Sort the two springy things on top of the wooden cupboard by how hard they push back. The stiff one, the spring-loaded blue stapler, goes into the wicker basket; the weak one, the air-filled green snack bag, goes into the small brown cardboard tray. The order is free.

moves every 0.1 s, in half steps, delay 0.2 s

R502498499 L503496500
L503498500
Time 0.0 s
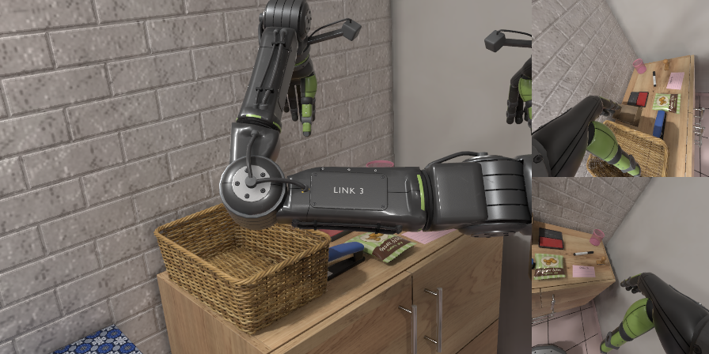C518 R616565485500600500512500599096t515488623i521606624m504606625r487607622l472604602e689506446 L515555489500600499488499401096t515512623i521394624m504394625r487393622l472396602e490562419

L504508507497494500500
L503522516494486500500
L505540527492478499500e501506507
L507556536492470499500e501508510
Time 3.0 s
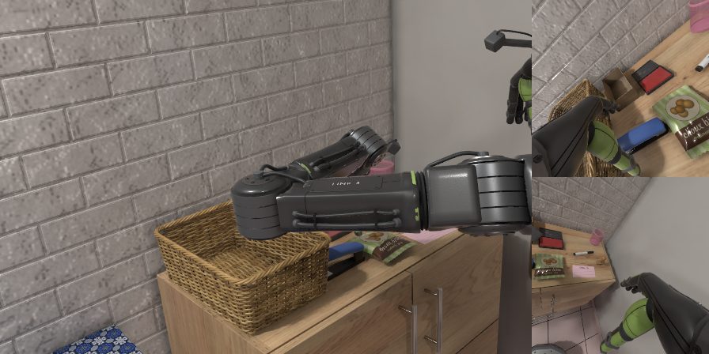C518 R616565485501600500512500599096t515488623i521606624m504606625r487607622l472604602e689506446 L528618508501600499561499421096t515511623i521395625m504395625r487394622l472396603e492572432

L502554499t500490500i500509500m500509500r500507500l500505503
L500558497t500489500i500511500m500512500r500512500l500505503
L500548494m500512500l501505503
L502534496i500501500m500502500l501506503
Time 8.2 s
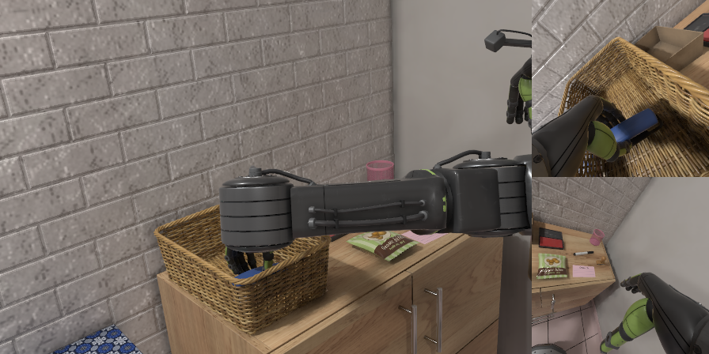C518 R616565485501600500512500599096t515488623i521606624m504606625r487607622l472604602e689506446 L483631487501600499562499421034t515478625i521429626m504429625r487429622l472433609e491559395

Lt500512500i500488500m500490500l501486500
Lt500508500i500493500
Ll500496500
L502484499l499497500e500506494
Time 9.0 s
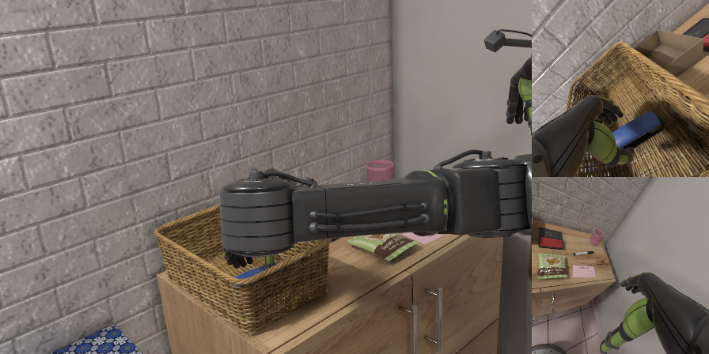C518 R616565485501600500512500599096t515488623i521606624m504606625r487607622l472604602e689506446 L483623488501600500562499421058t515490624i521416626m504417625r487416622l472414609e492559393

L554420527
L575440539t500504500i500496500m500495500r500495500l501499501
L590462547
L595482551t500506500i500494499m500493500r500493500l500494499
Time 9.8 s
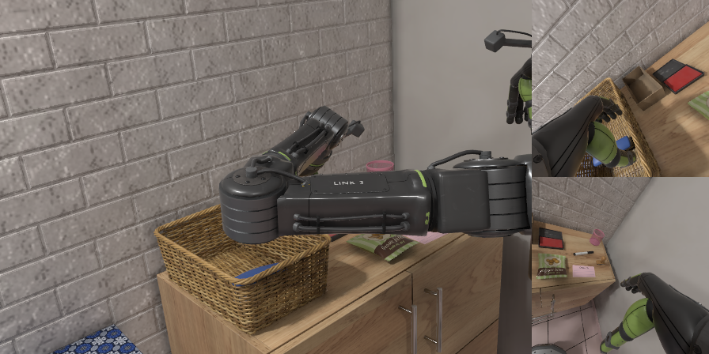C518 R616565485501600500512500599096t515488623i521606624m504606625r487607622l472604602e689506446 L514605504501600499562499421073t515497624i521409625m504409625r487408622l473409609e490566420

L598510548i500497500
L598512548t501505500i500495500m500495500r500494500l500493497e541526604
L598514548l500493497
L595520548t500505500i500495500m500494500r501494500l499493497
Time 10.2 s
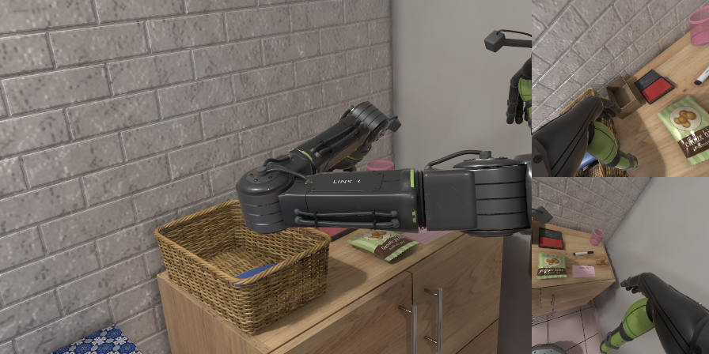C518 R616565485501600500512500599096t515488623i521606624m504606625r487607622l472604602e689506446 L535608516501600499562499421085t515503624i521403625m504403625r487403622l473406607e496573444

L590536545
L576554538t500506499i500495499m500493500r500494500l499495497
L556572526l500496498
L536576514
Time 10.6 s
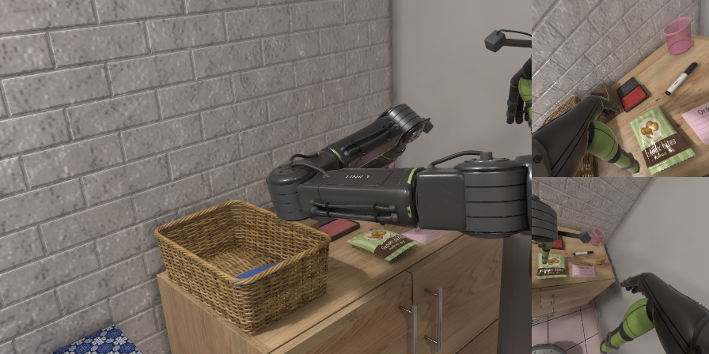C518 R616565485501600500512500599096t515488623i521606624m504606625r487607622l472604602e689506446 L554616526500600499562499421096t515509624i521397625m504397625r488396622l472399604e508579462

L517562504
L504540499
L502518499
Le496494495
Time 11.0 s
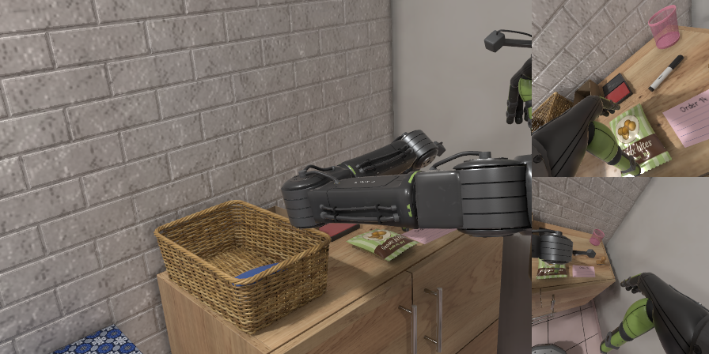C518 R616565485501600500512500599096t515488623i521606624m504606625r487607622l472604602e688506445 L559629528501600499562499421096t515512623i521395624m504393625r487393622l472396602e512585464

L503496497500502500500
hold
hold
Lt500501500i500498499
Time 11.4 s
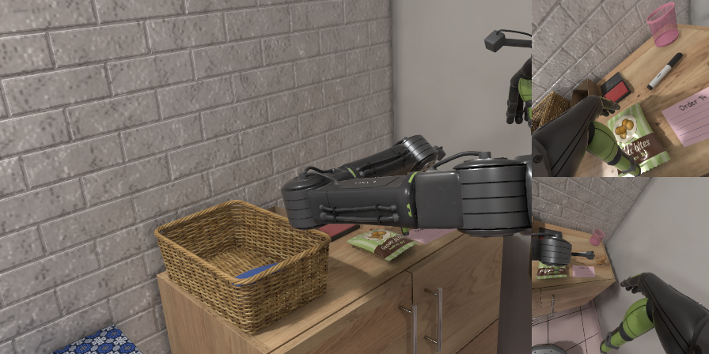C518 R616565485500600500512500599096t515488623i521606624m504606625r487607622l472604602e689506445 L559630528501600499561499421096t515512623i521395624m503393625r487393622l472395602e512585464

Lt500506497i500492496m500496498r500499499
Lt498514493i500483490m500488493r500492495l500496498
Lt499519488i500478485m501483489r500484490l499490493
Lt501518487i500481486m501484488r500482487l498483485
Lt502511490i500488489m500488490r501488491
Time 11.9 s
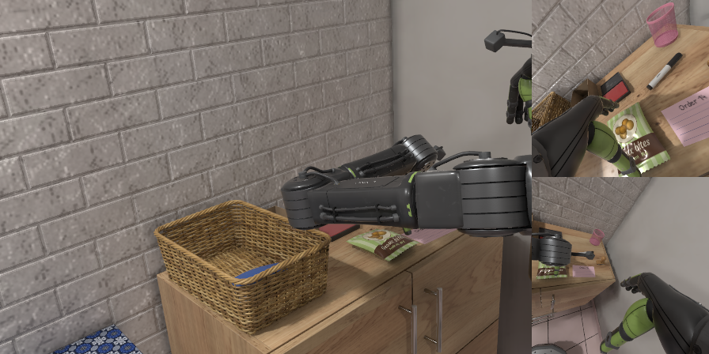C518 R616565485500600500512500599096t515488623i521606624m504606625r487607622l472604602e689506446 L559630528501600499561499421096t514525616i521381618m504383619r487385617l472392600e512585464

Li500495494m500492493r500492493l499492492
Lt497501498r500494495l500496495
Lt499501499l499496495
L502510499
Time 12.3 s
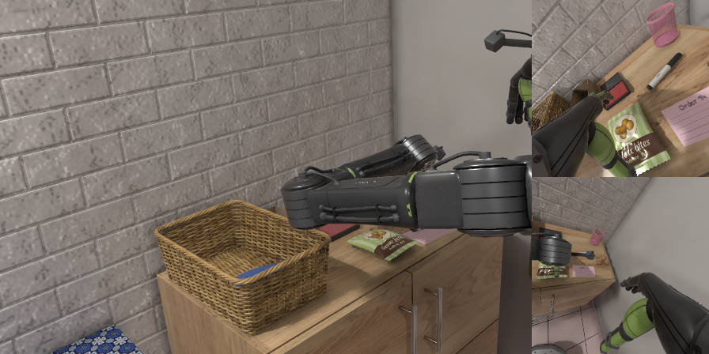C518 R616565485500600500512500599096t515488623i521606624m504606625r487607622l472604602e689506446 L559630528501600499561499421096t515536607i521370607m504370608r487371606l471380589e512585464

L500536500
L500554497l499496496
L500554497
L502540499t500493506i500511509m500511509r500511509l502511511
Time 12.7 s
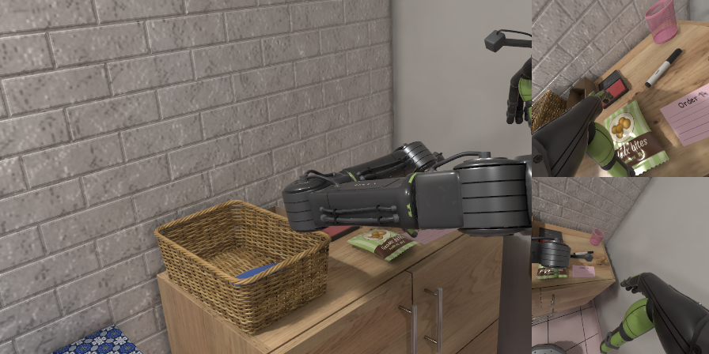C518 R616565485500600500512500599096t515488623i521606624m504606625r487607622l472604602e689506446 L559637528501600499561499421096t515537606i521370607m504369608r487369604l470378587e512587463

L502522499t500488509i500512510m500512510r500512510l502509510
L502506499i500511509m500512509r500512510l502509509
Lt500492506i500512508m500512508r500512508l501511509
L502494499t500494504i500512508m500512508r500513508l500511508
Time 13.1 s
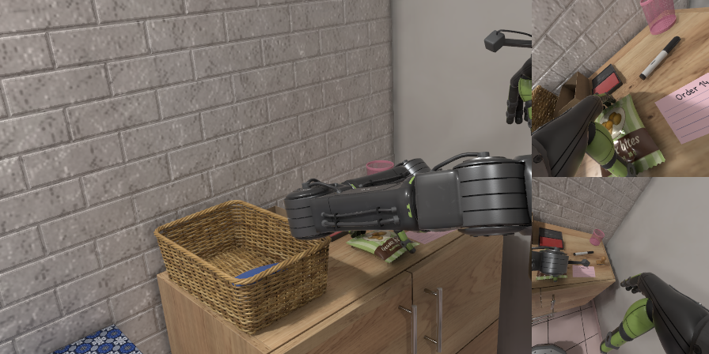C518 R616565485501600500512500599096t515488623i521606624m504606625r487607622l472604602e689506446 L559643528501600499561499421096t515527614i521381616m504381617r487380614l472386595e512590463

L503492497i500512507m500512506r500513505l500509506e498490501
Lt500496502i500512504m500512503r500511503
Lt500495503i500507502m500506501r500505501l500502501
Lt500491505i500502501m500505500r500504500
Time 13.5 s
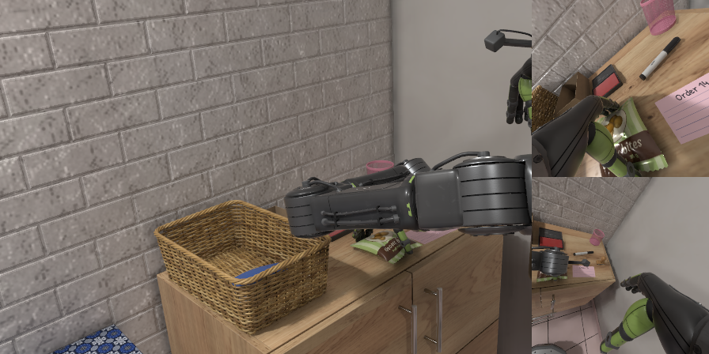C518 R616565485500600500512500599096t515488623i521606624m504606625r487607622l472604602e689505446 L559643528501600499561499421096t515521618i521395624m504395625r487395621l472397603e512589463

Lt500491504i500502500
Lt500494501i500505501m500502500r500507500l500504502
Lt500484503i500512501m500505500r500507500l500507504
Lt500474504i500516502m500508501r500506500
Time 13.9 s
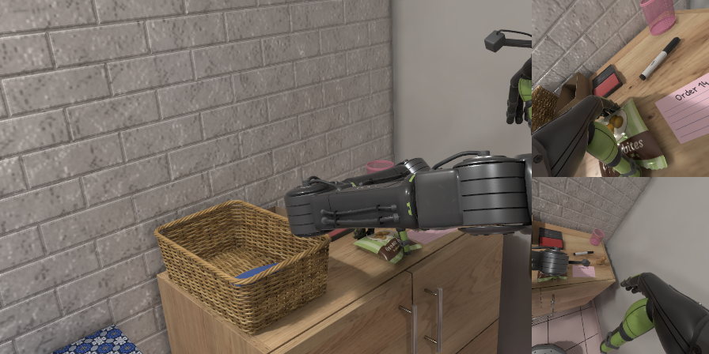C518 R616565485501600500512500599096t515488623i521606624m504606625r487607622l472604602e688506446 L559643528501600499561499421096t515514622i521400625m504399625r488400621l472399604e512589463

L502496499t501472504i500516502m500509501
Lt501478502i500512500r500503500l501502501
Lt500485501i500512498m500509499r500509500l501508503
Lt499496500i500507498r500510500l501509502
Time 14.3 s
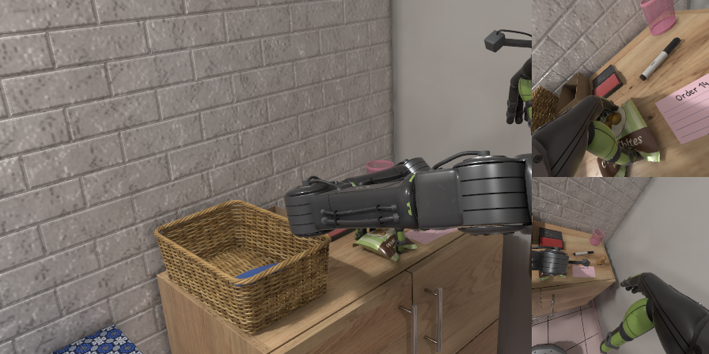C518 R616565485500600500512500599096t515488623i521606624m504606625r487607622l472604602e688506446 L559642528501600499561499421064t516490626i521414627m504408626r488406621l472404607e512589463

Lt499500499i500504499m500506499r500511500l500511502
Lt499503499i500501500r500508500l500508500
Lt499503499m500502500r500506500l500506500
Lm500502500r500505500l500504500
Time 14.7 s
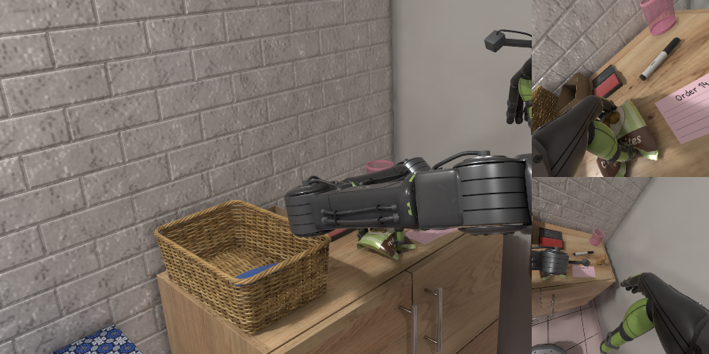C518 R616565485500600500512500599096t515488623i521606624m504606625r487607622l472604602e688506446 L559643528501600499561499421060t516492626i521419625m504415625r488418621l472416609e512589463

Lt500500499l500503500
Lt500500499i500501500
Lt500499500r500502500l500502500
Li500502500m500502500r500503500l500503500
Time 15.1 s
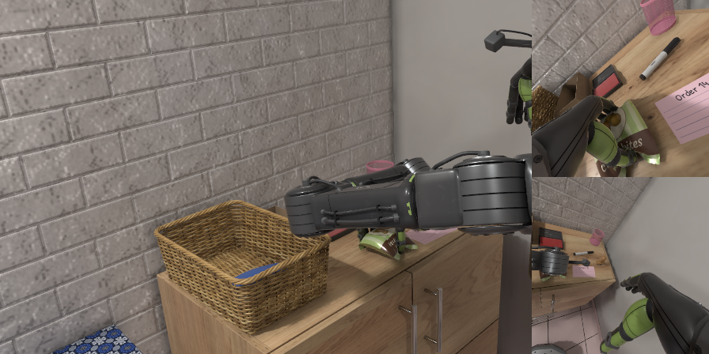C518 R616565485501600500512500599096t515488623i521606624m504606625r487607622l472604602e688505446 L559643528501600499561499421064t516497624i521419625m504417625r488421621l472419609e512589463

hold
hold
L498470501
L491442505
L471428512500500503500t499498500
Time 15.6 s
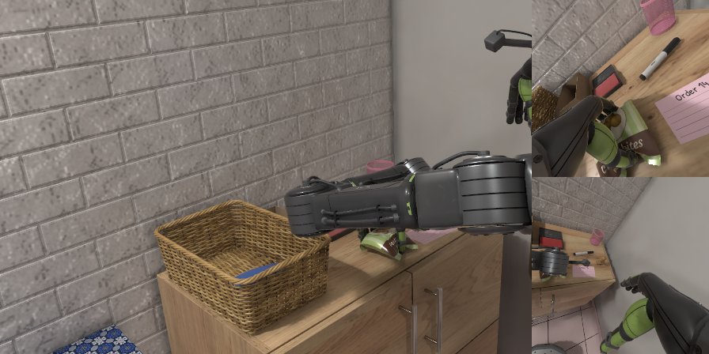C518 R616565485501600500512500599096t515488623i521606624m504606625r487607622l472604602e688506446 L559642528501600499561499421064t516498625i521420625m504419625r488423622l472421609e512588463

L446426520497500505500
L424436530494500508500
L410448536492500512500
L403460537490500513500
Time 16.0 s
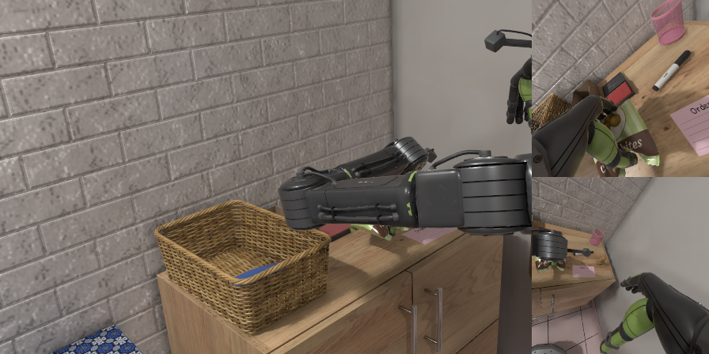C518 R616565485500600500512500599096t515488623i521606624m504606625r487607622l472604602e688505446 L550627532498600497561499421065t515499624i521420625m504419625r488424622l472422609e509582461

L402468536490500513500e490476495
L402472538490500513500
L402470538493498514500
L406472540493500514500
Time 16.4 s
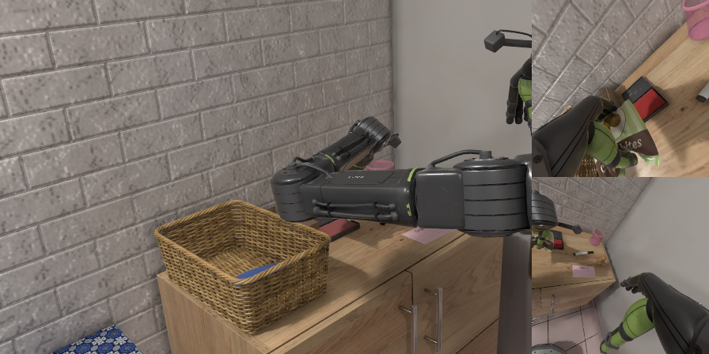C518 R616566485501600500512500599096t515488623i521606624m504606625r487607622l472604602e689506445 L528620540489599489561498421065t515499624i521420625m504419625r488424622l472422609e507577461

L406480540492500515500
L409492540492500512500
L417506536495500510500
L446522522498500507500
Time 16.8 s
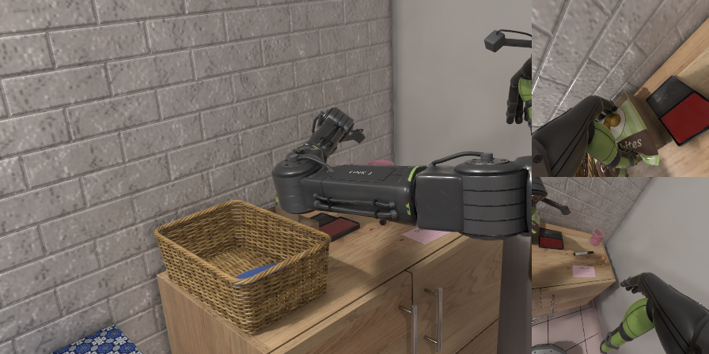C518 R616565485501600500512500599096t515488623i521606624m504606625r487607622l472604602e689506445 L506616548480596482562498421065t515499624i521420625m504419625r488424622l472422609e510575464

L475532511e508506506
L494522502503500503500
L502506499
hold
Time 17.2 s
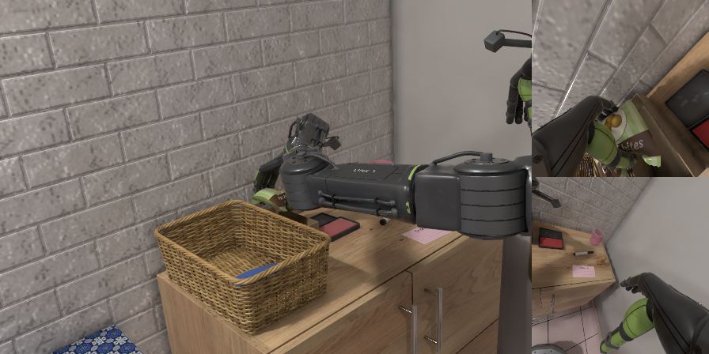C518 R616565485500600500512500599096t515488623i521606624m504606625r487607622l472604602e689506445 L495621553477595480562498421065t515499624i521420625m504419625r488424622l472422609e512576466

hold
L506518500
L507540502
L506552500
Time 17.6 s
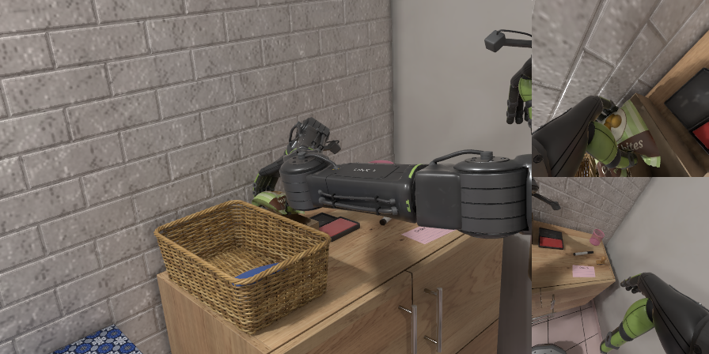C518 R616565485500600500512500599096t515488623i521606624m504606625r487607622l472604602e689506445 L496622553476595481562499421065t515499624i521420625m504419625r488424622l472422609e512577466

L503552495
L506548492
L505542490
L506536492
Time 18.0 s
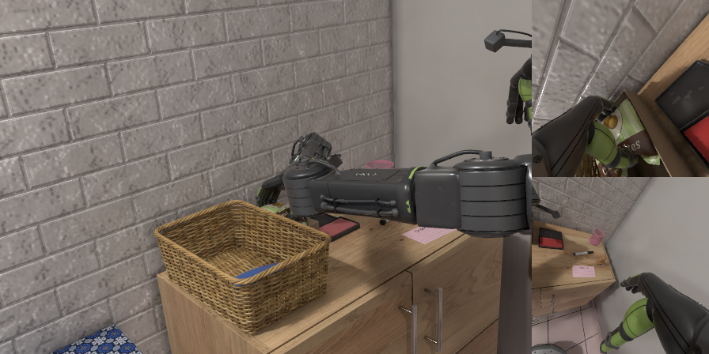C518 R616565485500600500512500599096t515488623i521606624m504606625r487607622l472604602e689506446 L496633553476595480562499421064t515499624i521420625m504419625r488424622l472422609e513581466

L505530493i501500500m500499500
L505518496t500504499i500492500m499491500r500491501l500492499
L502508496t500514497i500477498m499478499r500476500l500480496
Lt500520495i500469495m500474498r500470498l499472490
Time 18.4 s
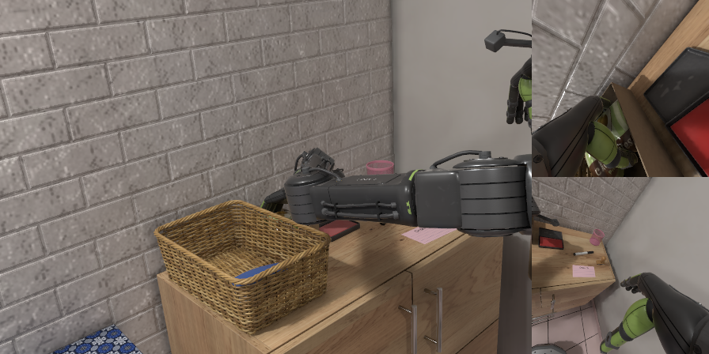C518 R616565485500600500512500599096t515488623i521606624m504606625r487607622l472604602e689506446 L497641552476595481562499421064t515499624i521420625m504418625r488424622l472421609e513584466

Lt500518494i500473493m500477495r500477497l500477490
Lt500509496i500487495m500487496r500483495l500486492
Lt500503499
hold
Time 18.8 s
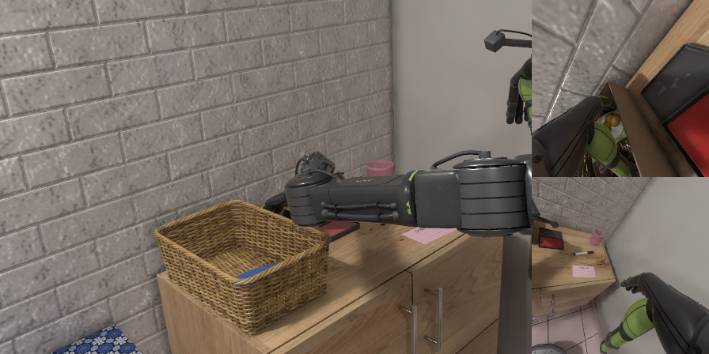C518 R616565485501600500512500599096t515488623i521606624m504606625r487607622l472604602e689506446 L497642552476595481562499421096t515519619i521387620m504389622r487393620l471391599e513584466

Li500501500
hold
L502494499
hold
hold
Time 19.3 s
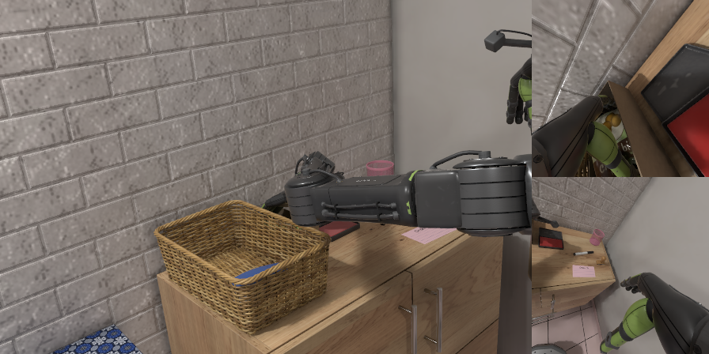C518 R616565485501600500512500599096t515488623i521606624m504606625r487607622l472604602e689506446 L497642552476595481562499421096t515520619i521387619m504386621r487385617l472390598e513584466

hold
hold
L503474497
L503448497
L502426499
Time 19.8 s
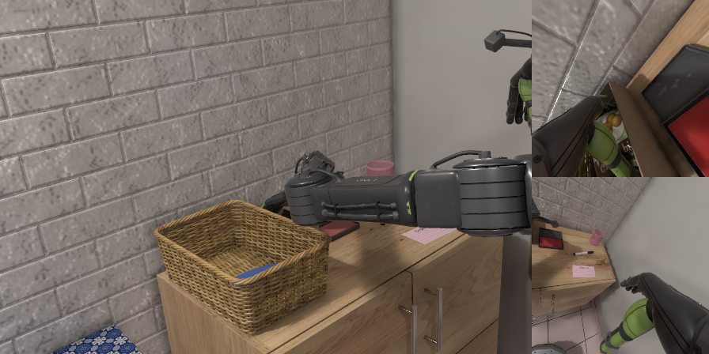C518 R616565485501600500512500599096t515488623i521606624m504606625r487607622l472604602e689506446 L497641552476595480562499421096t515520619i521387619m504386621r487385617l472390598e513584466

L499416498e494464502
L500414497
L502418496
L502434496
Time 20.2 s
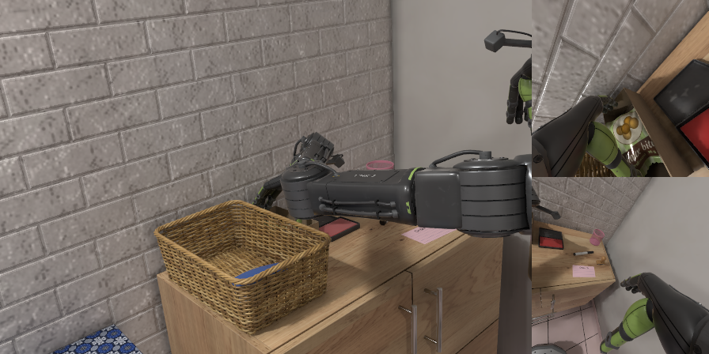C518 R616565485501600500512500599096t515488623i521606624m504606625r487607622l472604602e689506446 L497626552476595481562500421096t515520619i521387619m504386620r487385617l472390598e511577465

L502450496
L502472496
hold
hold
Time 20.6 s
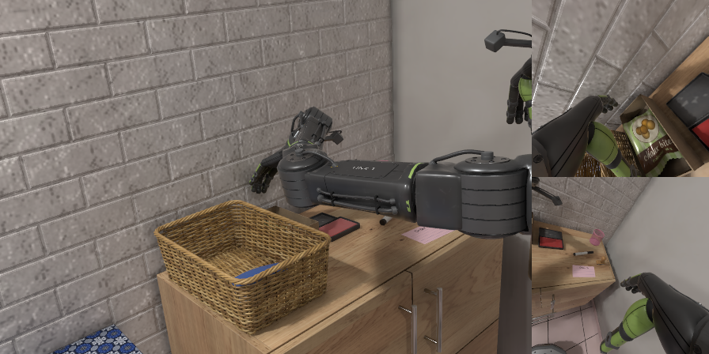C518 R616565485500600500512500599096t515488623i521606624m504606625r487607622l472604602e689506446 L497613552476595481562499421096t515520619i521387619m504386620r487385617l472390598e511573466

hold
hold
hold
hold
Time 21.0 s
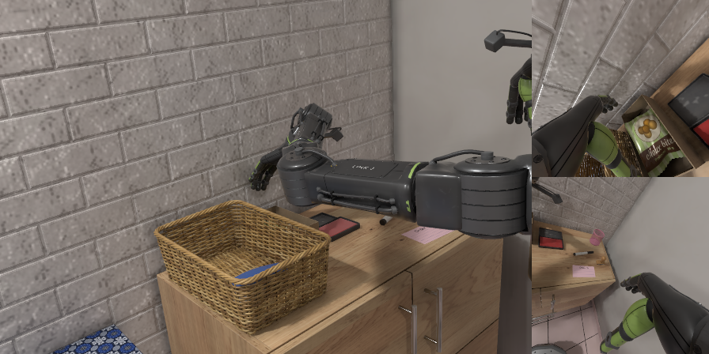C518 R616565485501600500512500599096t515488623i521606624m504606625r487607622l472604602e689506446 L497613551476595481562499421096t515520619i521387619m504386620r487385617l472390598e511573466

hold
hold
hold
hold
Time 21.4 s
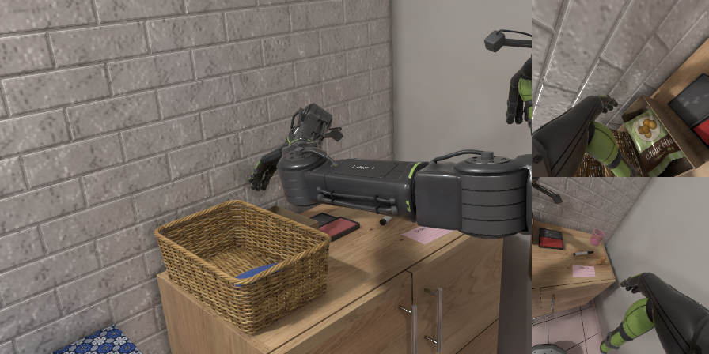C518 R616565485501600500512500599096t515488623i521606624m504606625r487607622l472604602e689506446 L497613551476595481562499421096t515520619i521387619m504386620r487385617l472390598e511573466

hold
L502496499
done
